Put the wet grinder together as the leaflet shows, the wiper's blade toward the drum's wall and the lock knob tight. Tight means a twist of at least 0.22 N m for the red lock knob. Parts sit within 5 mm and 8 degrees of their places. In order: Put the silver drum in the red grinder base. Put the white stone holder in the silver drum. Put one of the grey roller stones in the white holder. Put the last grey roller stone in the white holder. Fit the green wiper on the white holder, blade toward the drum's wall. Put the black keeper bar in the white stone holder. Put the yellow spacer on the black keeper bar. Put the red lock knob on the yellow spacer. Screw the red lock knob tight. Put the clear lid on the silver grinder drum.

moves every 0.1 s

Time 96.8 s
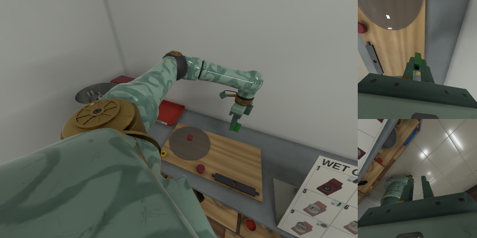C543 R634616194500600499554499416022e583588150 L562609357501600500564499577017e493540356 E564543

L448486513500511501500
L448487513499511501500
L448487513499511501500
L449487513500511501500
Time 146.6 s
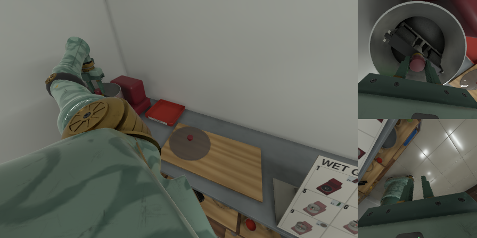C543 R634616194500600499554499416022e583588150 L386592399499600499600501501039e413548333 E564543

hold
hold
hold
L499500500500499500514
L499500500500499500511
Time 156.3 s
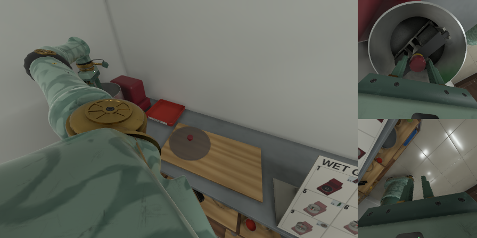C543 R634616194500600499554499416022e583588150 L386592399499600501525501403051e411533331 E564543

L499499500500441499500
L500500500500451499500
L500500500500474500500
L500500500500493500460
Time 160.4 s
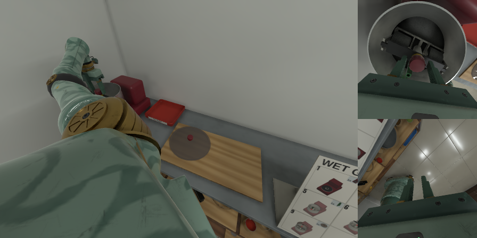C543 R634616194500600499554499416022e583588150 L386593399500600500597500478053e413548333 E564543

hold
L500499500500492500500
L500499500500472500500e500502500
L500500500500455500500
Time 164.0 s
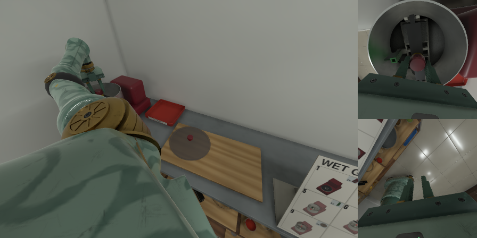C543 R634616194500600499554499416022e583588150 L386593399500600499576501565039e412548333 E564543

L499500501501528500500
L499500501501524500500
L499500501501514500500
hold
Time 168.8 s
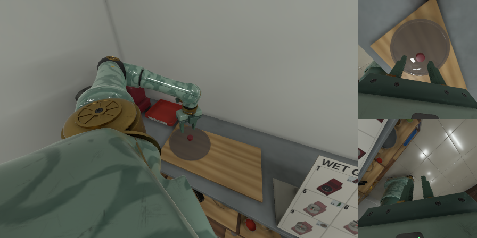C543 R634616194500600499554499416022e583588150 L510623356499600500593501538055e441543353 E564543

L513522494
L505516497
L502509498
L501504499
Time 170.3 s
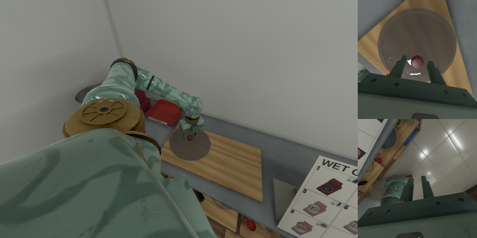C543 R634616194500600499554499416022e583588150 L513636355500600500593500538055e449545356 E564543

L500509500
hold
L499501500
hold
L500500500500500500460
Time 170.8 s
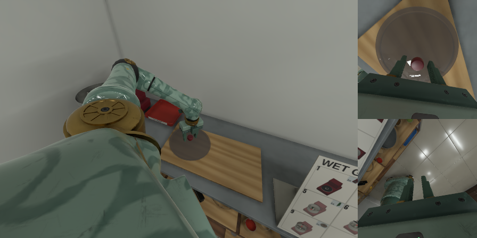C543 R634616194500600499554499416022e583588150 L513638356500600500593500538055e450546356 E564543

L500499500500500500460
L500499500500501500460
L500500500500501500490
L500499500500500500490
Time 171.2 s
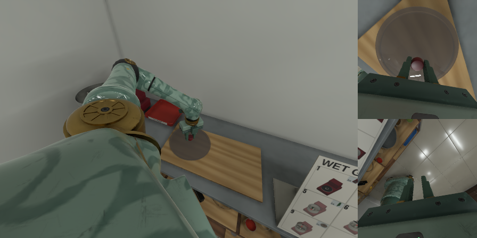C543 R634616194500600499554499416022e583588150 L513638356500600500593500537031e451546356 E564543

L500499500500499500490
hold
hold
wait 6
L500492499
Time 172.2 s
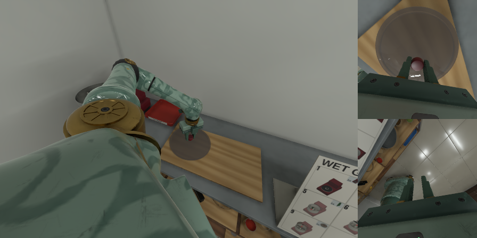C543 R634616194500600499554499416022e583588150 L513638356500600500593500538031e451546356 E564543

L500484499
L497472501
L490462503
L479458507500497500500
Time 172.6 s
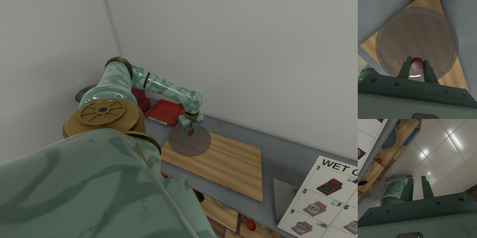C543 R634616194500600499554499416022e583588150 L511627356500600500593500538031e444544354 E564543

L468461510500494500500
Re500500501 L462464512500493500500e457502478
L460465513500493501500
L461465513500493500500
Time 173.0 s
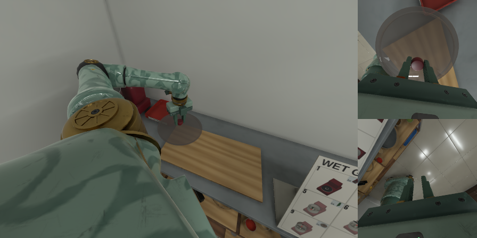C543 R634616194500600499554499416022e583588150 L497611361501600500589500546031e426544345 E564543

L461465514500493500500
L460464514500493501500
L458464514500493501500e476499477
L457463514500493501500e479498478
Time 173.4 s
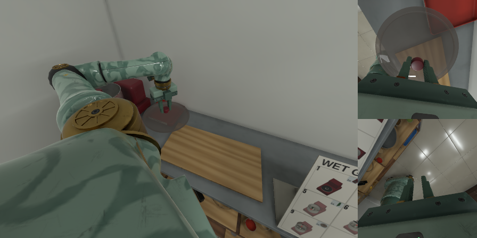C543 R634616194500600499554499416022e583588150 L479595367501600500584499555031e414543334 E564543

L458464514499493500500e482494480
L457466515499493500500e485491482
L456470515500493501500e487490483
L454474516500492501500e489493485
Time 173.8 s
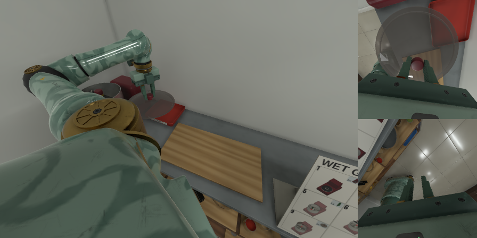C543 R634616194500600499554499416022e583588150 L463583372501600499578500562031e407540326 E564543

L453479516500492500500e490494485
L451487517500493500500e491497486
L449493518501493501500e493501489
L448497519501493501500e495504492
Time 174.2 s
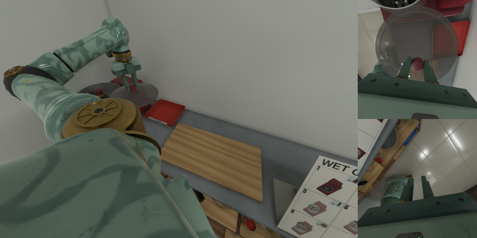C543 R634616194500600499554499416022e583588150 L440575380501600500570500571031e403539320 E564543

L447500518500493500500e498506497
L447501518500493500500
L448500520501493501500
L447499520501492501500
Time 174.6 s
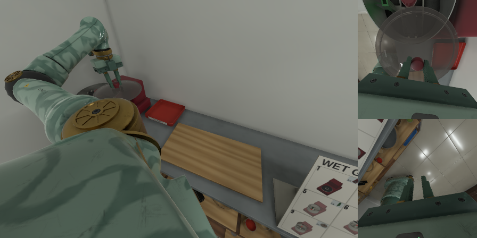C543 R634616194500600499554499416022e583588150 L420575387501600499564500577031e403542320 E564543

L447499518501493501500
L450501516500494501500
L453501515500494501500
L462500513501494501500
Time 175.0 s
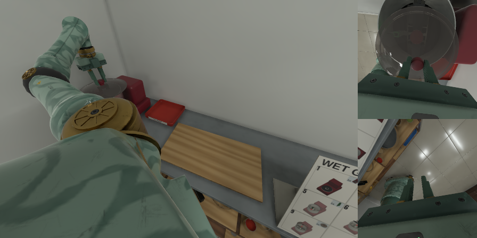C543 R634616194500600499554499416022e583588150 L396576395502600499555500584031e408542328 E564543

L470500510501496501500
L480500507501497501500
L488500504
L494499502
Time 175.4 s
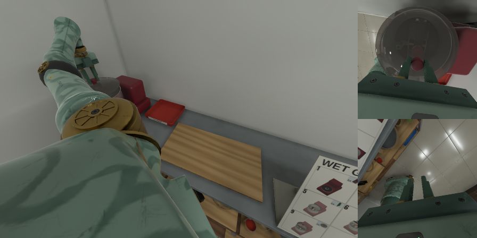C543 R634616194500600499554499416022e583588150 L387576398502600500551499586031e413539334 E564543

L498499501500500501500
hold
hold
hold
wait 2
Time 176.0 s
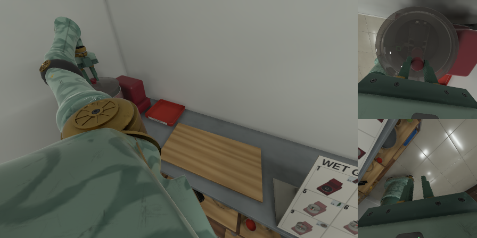C543 R634616194500600499554499416022e583588150 L386576399501600500551500586031e414539334 E564543

L501503499
L501507499
L500509499
L500510499
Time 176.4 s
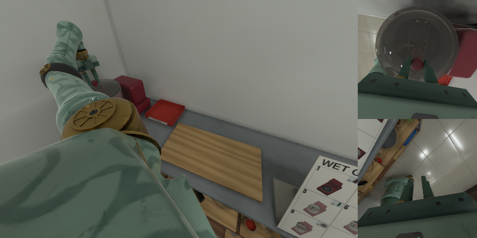C543 R634616194500600499554499416022e583588150 L386580399500600500551500586031e413541334 E564543

L500510500
L500509500
L500506500
L500504500
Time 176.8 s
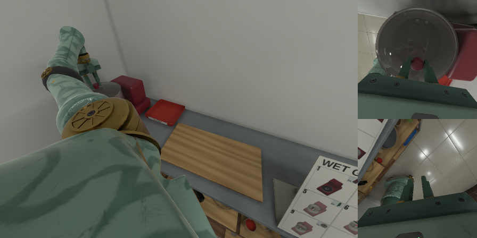C543 R634616194500600499554499416022e583588150 L386583399501600500551500586031e413543333 E564543

hold
hold
hold
L500501499500500499529
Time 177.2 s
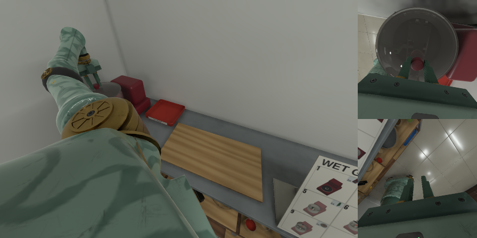C543 R634616194500600499554499416022e583588150 L386584399500600500551500586031e413544333 E564543

hold
hold
hold
L500498500
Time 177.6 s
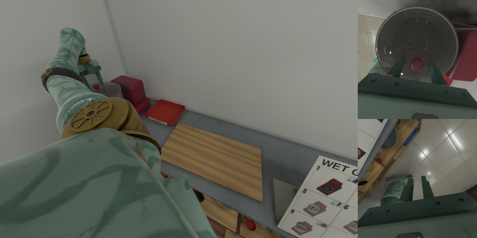C543 R634616194500600499554499416022e583588150 L386584399501600500551500586060e413544333 E564543

L500494500
L500488500
L500477499
L502467497
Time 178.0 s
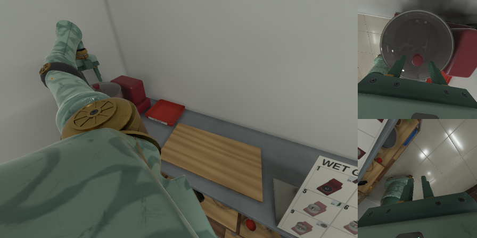C543 R634616194500600499554499416022e583588150 L386579399501600500551499586060e413541334 E564543

L508463488
L514464478e478482473
L516471472e474478464
L518478470e478481465
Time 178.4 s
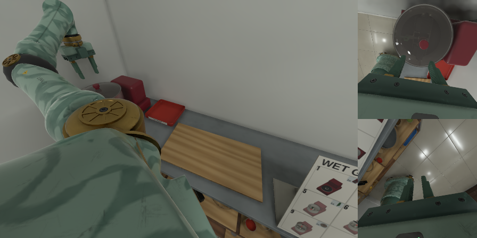C543 R634616194500600499554499416022e583588150 L392563390500600501551500586060e406533324 E564543

L517484474e485487472
L514489480
L511492487
L507494491
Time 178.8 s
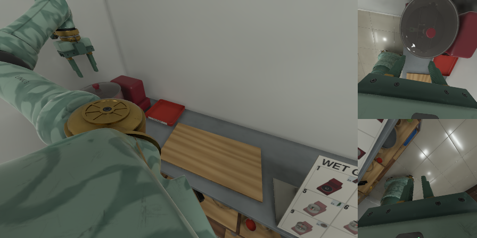C543 R634616194500600499554499416022e583588150 L397558383500600501551499586060e401528314 E564543

hold
hold
hold
hold
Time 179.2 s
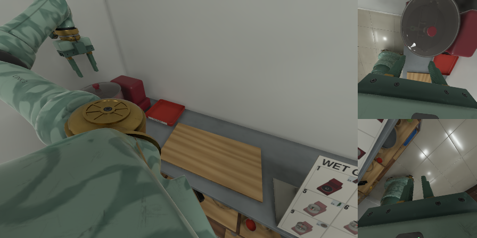C543 R634616194500600499554499416022e583588150 L398558382501600500551500586060e401527313 E564543

hold
hold
hold
hold
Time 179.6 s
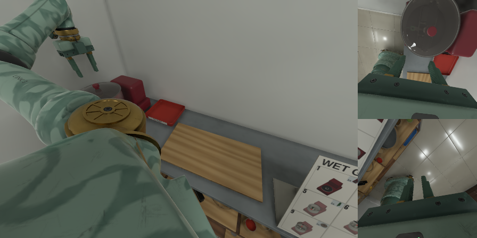C543 R634616194500600499554499416022e583588150 L398558382501600500551500586060e401527313 E564543

hold
